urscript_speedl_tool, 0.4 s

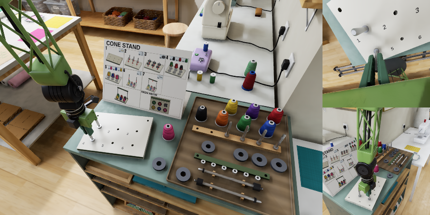R -322 614 446, 1 100 0, 94 0 -35, 8. Camera 683, -4 73 68, 100 6 0

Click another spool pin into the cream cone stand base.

speedl(in_tool([0.001, 0.000, -0.001, 0.00, 0.02, 0.00]), a=5)
rq_move(255)
